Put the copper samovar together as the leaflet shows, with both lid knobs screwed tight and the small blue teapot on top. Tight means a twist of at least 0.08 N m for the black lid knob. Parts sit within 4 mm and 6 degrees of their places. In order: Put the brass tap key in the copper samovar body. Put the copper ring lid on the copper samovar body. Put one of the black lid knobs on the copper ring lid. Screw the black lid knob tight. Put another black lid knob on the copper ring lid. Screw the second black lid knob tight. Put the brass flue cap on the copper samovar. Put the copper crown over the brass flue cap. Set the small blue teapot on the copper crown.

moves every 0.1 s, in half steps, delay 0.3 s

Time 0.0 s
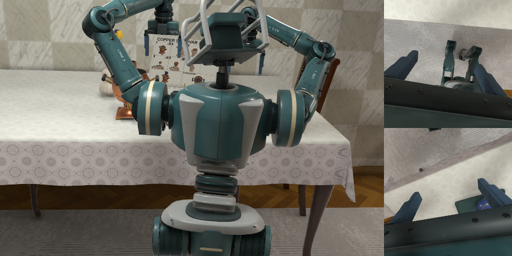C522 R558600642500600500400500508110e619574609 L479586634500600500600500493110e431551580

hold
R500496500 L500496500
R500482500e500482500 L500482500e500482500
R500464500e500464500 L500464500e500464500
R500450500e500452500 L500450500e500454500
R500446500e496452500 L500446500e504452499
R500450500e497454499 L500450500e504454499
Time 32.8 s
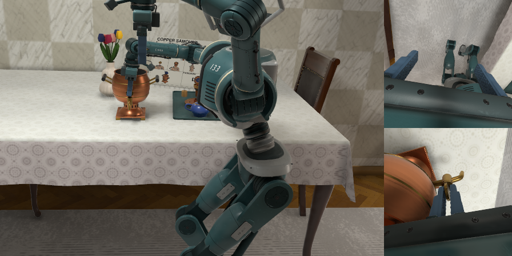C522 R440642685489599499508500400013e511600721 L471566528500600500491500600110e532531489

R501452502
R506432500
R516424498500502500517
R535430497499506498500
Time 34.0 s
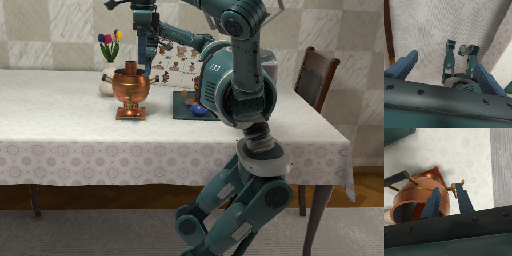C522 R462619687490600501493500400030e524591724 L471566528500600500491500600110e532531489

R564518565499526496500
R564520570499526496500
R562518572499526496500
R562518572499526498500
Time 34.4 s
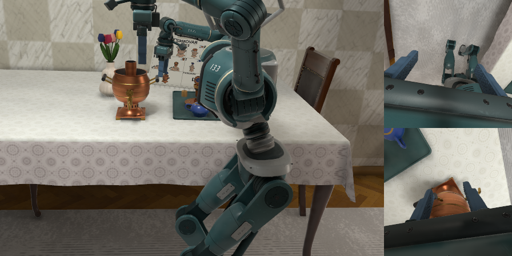C522 R477621697492600502475500403062e547582724 L471566528500600500491500600110e532531489

R563520574501526497500
R564520572500526496500
R563520568499526496500e553500471
R556526568499524498500
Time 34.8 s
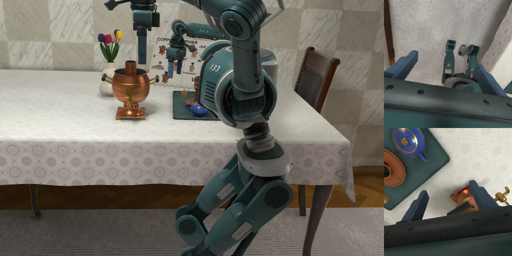C522 R490625712495600502458499409079e566578718 L471566528500600500491500600110e532531489

R549534571499522498500
R546540574499520498500
R546542574499518498500
R547542576501518497500
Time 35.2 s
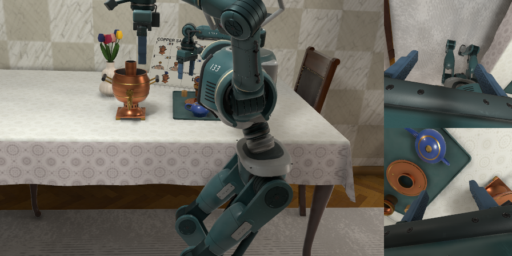C522 R503630726497600502442500418079e577577711 L471566528500600500491500600110e532531489

R545540577501518497500
R544540575499520498500e500516504
R542540574499520498500
R536544570499518498500
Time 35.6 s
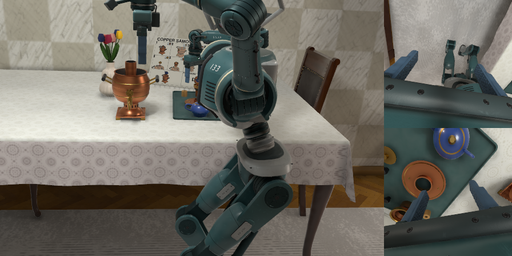C522 R512638742498600501432500427079e581577709 L471566528500600500491500600110e532531489

R530544566499516498500
R517542549
R507534529
R501520513
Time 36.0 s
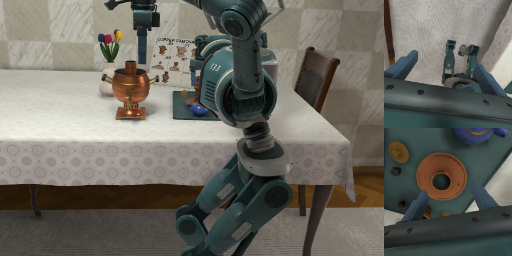C522 R521647757500600500423500437079e580580711 L471566528500600500491500600110e532530489

hold
hold
hold
R499528498500500500496
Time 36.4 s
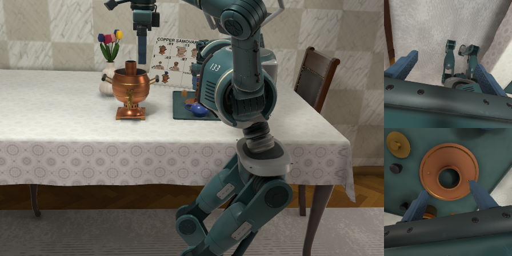C522 R522653763500600500421500439079e577583713 L471566528500600500491500600110e532530489

R497556499e494522507
R498572501
R499564503
R500540500
R500514500
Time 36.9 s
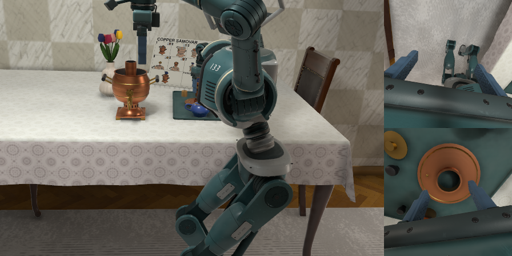C522 R522659762500600500421500439075e576585714 L471566528500600500491500600110e532530489

hold
R500500500
hold
R500504500
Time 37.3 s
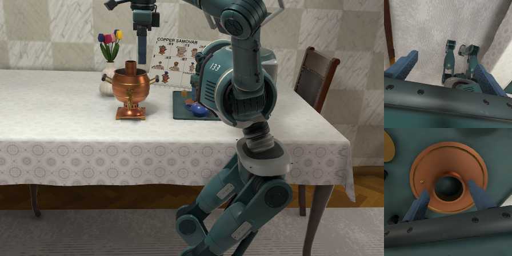C522 R522668763500600500421500439075e574587715 L471566528500600500491500600110e532530489

R498508501
R498510501
R498510501
R500510500
R500510500
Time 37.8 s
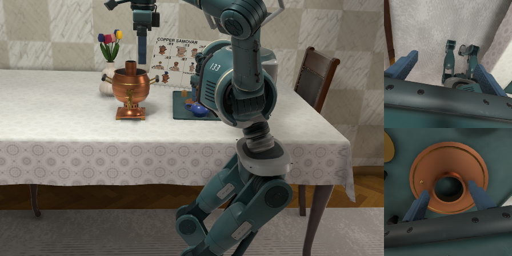C522 R522668763500600500421500439075e574587715 L471566528500600500491500600110e532530489

R500510500
R500510500
R501510502
R501510502
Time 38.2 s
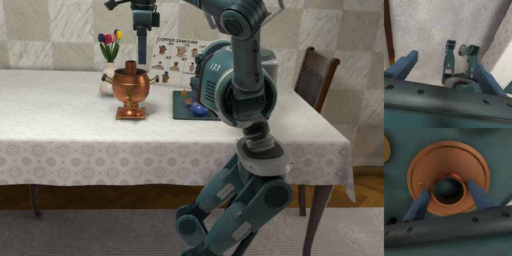C522 R522671763500600500421500439075e573588716 L471566528500600500491500600110e532530489

R500500500
hold
hold
hold
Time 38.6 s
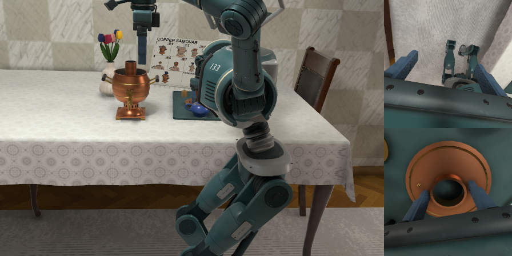C522 R522672763500600500421500439075e573588716 L471566528500600500491500600110e532530489

hold
hold
R501498502
R499498503500500500492
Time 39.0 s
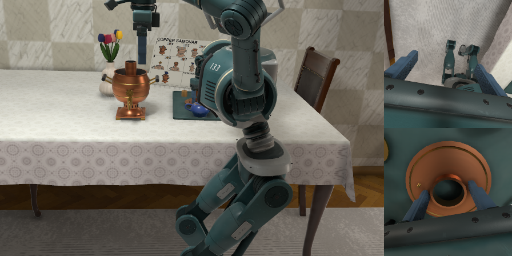C522 R522672763500600500421500439075e573588716 L471566528500600500491500600110e532530489

hold
R498498501500500500492
R500498500500500500492
R500500500500500500492
hold
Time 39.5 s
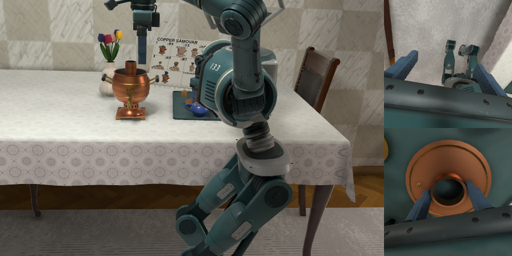C522 R522672763500600500421500439064e573588716 L471566528500600500491500600110e532530489

R500500500500500500492
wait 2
R499480498
R499458498
R496434495
R491422493e512478491
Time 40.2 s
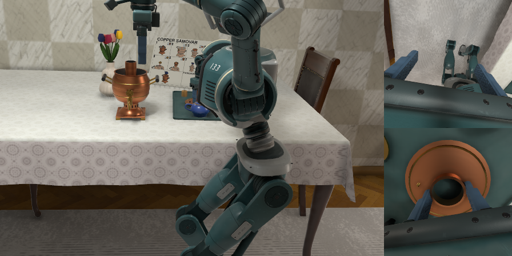C522 R522671763500600500421500439062e573588716 L471566528500600500491500600110e532530489

R483420489
R476426488
R468428484
R464428484e491486504
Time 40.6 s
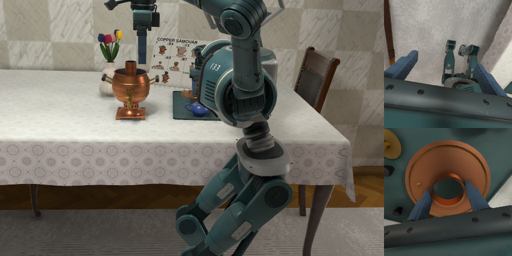C522 R520658762500600500421500439062e575584714 L471566528500600500491500600110e532530489

R463430482
R463434482500502500500
R461438477
R456440474
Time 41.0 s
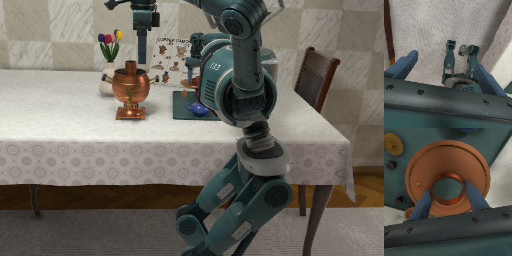C522 R514643759500600500421500439062e574580714 L471566528500600500491500600110e532530489

R452442471500502500500
R447444469500504500500e468498512
R445444470
R443444470500502500500
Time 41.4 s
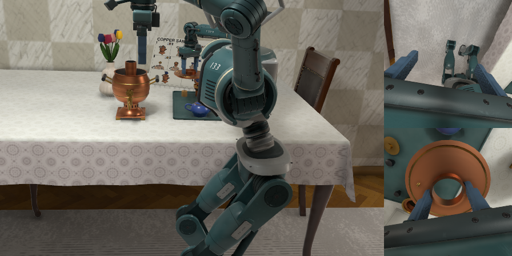C522 R505630754500600500420500440062e571577716 L471566528500600500491500600110e532530489

R444446472500504500500
R443450470500504500500
R443450469500504500500e454478509
R445450468501504502500e456462502
